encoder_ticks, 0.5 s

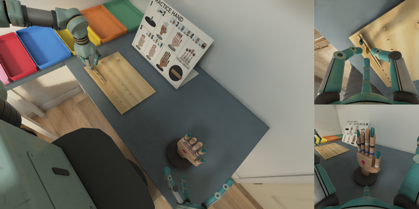R joints -26 42 -11 141 48 -12 110, 357 -145 164, 76 64 0, 56 -66 -50, 142, tips 0 -109 127, 96 55 129, -96 55 129. L joints 83 87 -103 102 -119 83 -9, 351 538 57, 0 0 -100, 100 0 0, 24, tips 0 20 146, 18 -10 146, -17 -10 146. Torso joints 358. Base. Camera 199 -54 690, 38 29 -88, 75 -65 11
1751,2523,1928,3649,2589,1912,3295,142,0,-109,127,96,55,129,-96,55,129,2995,3033,873,3203,699,2998,1950,24,0,20,146,18,-10,146,-17,-10,146,358,0,0,2048

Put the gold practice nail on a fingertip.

1751,2523,1928,3649,2589,1912,3295,142,0,-109,127,95,55,129,-95,55,129,2977,3025,866,3193,707,2966,1962,24,0,20,146,18,-10,146,-17,-10,146,358,0,0,2048
